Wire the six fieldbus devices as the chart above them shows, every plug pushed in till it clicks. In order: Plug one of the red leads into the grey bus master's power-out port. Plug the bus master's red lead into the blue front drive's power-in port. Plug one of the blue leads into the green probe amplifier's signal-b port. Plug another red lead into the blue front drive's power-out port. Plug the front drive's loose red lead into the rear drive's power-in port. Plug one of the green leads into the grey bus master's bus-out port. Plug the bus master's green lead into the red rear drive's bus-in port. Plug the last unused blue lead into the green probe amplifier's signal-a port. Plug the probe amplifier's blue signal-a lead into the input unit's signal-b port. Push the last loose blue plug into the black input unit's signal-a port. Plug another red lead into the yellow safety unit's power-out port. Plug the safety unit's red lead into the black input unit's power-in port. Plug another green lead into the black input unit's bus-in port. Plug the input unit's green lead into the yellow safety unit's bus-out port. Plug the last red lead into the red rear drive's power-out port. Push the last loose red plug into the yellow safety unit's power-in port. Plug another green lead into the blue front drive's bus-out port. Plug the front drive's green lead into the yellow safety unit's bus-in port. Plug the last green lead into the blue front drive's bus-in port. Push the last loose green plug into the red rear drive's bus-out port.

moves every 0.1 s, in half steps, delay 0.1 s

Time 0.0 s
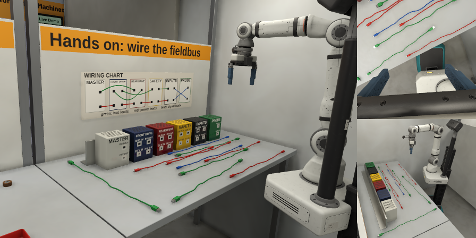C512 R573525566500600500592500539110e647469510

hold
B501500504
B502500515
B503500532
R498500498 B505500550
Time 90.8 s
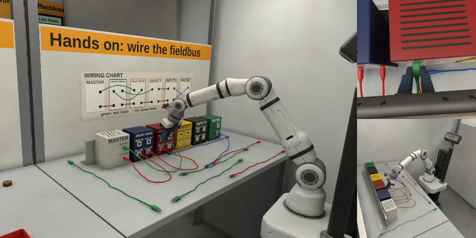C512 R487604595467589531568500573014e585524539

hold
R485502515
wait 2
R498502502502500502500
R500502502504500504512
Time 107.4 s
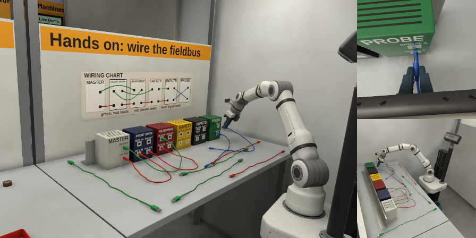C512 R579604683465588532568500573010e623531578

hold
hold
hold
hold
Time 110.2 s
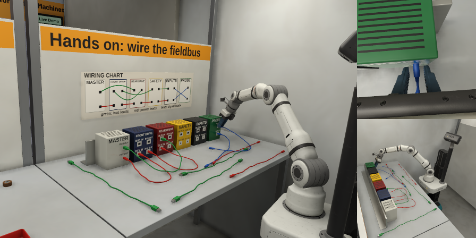C512 R573604688466588532568500573027e620535582

R509482491
R513466481500498500500
R511462457500494500500
R501472436500490500500
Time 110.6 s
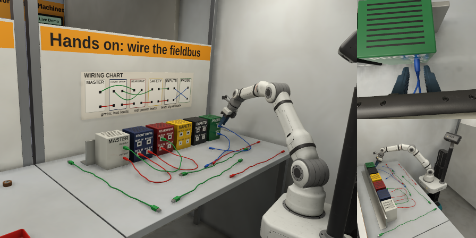C512 R575599684465588532567500574027e622530577

R482492416500482500500
R467512407498474500500
R459528407498470498500
R457534409500468498500
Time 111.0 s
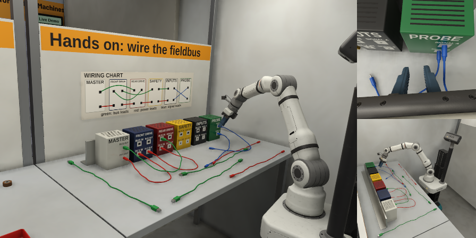C512 R569600664460588525553500585027e622521566

R457538411500468500500
R458540415498468500500
R462544423498470500500
R465546431498476500500
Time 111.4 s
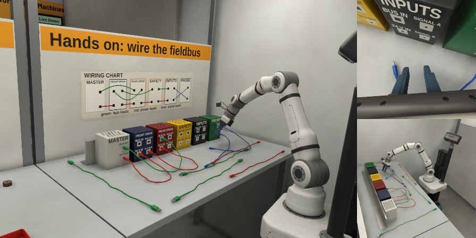C512 R560609646456588515532499595027e620518559

R474544446498482500500
R481542460500486500500
R488540475500490500500
R493534485
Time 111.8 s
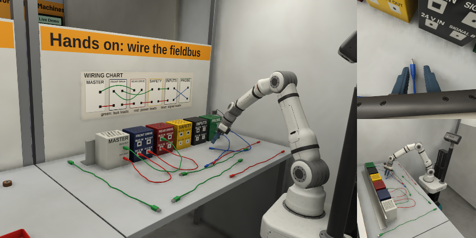C512 R556619636454588510521500598027e617519559

R498518494500498500500
hold
R500498500
hold
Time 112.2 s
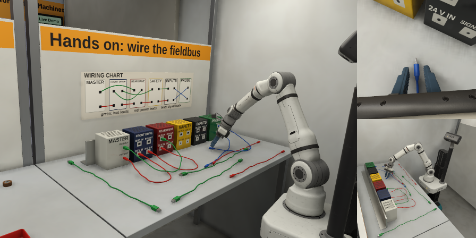C512 R555621635454588510520499598027e617519560

hold
hold
R500502500
R500506500500502500500
R500508498
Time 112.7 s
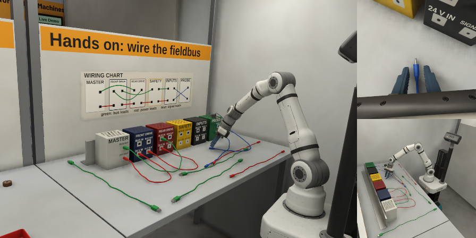C512 R555622636454588510520500598027e617519560

R500508498500504500500
R500508500
R500508500500502500500
R500508500500502502500
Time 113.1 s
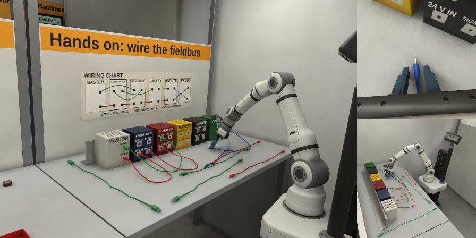C512 R555624635455588511522500597027e616520560

R500510500
R502510500
R500508500
R500506500
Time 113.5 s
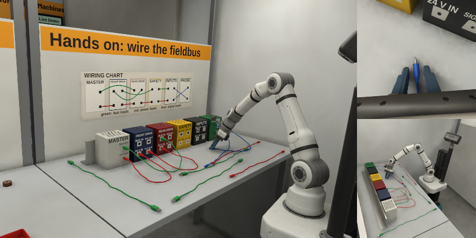C512 R555626635454588511523500597027e616520561

R500506500
R500508500
R500500500
hold
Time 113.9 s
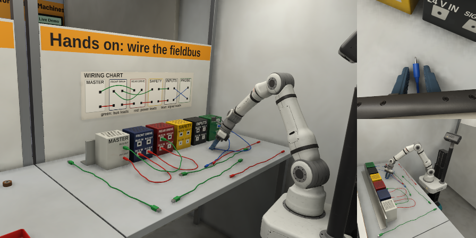C512 R555626635454588511523500597027e616520561

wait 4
R500500500500500500472
hold
hold
hold
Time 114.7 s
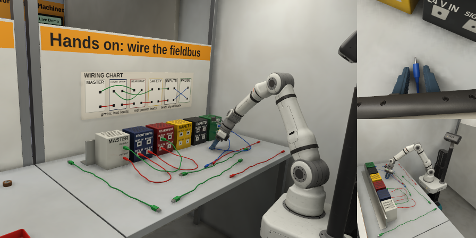C512 R555626635454588511523500597017e616520561

hold
hold
hold
hold
R502482500500502498500
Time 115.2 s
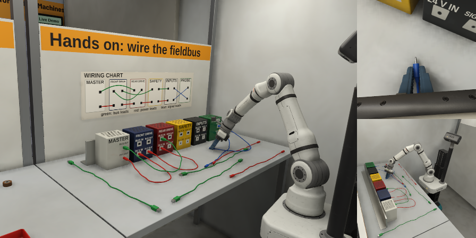C512 R555626635454588511523500597011e616520561

R502462500500506500500
R506446504500514500500
R513440511500524500500
R522452522500530500500
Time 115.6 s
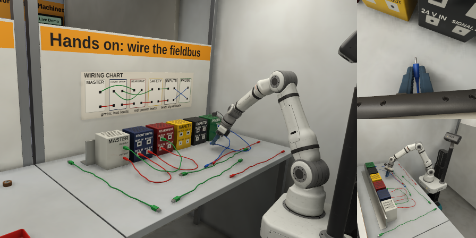C512 R557616637456588516533500594011e618516556

R532472532500532500500
R525494546500534500500
R512510551500534500500
R490520549500530500500
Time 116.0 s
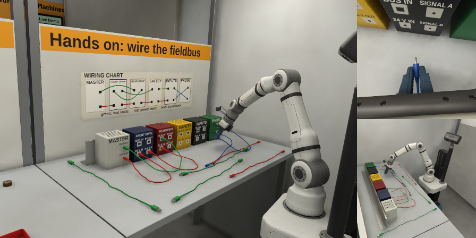C512 R561613646461588526556500583011e619517557

R473522546502526500500
R465518538502520500500
R468512530500512500500
R474504524
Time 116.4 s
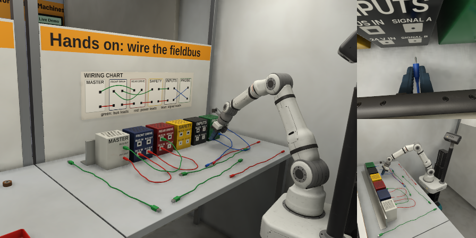C512 R555617654466588532568500573011e614522563

R481502517
R489500509
hold
hold
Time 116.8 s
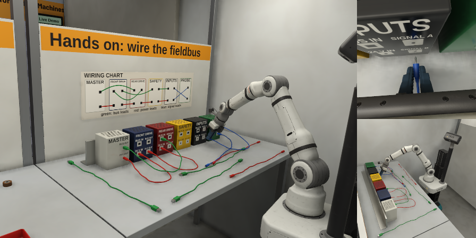C512 R552617657466588532568500573011e612524565

hold
R500498502
R493498508
R489500511
R487500511
R487498513
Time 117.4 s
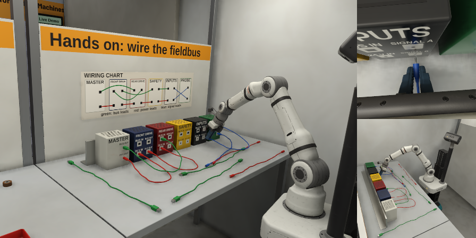C512 R551617658466588532568500573011e611525567

R487498513
R485498515
R487498513
R489498511
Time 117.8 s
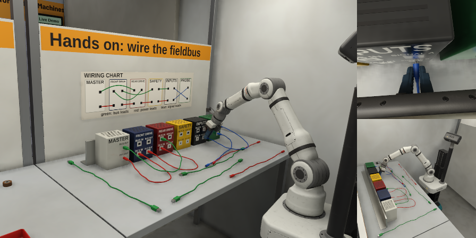C512 R548617660466589531568500574011e609527569

hold
R489498511
R491498509
R491498509
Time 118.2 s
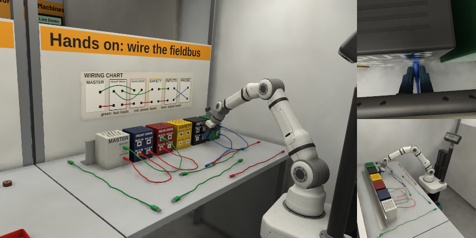C512 R548617661466589531568500574011e609528569

R489498511
R487498513
hold
hold
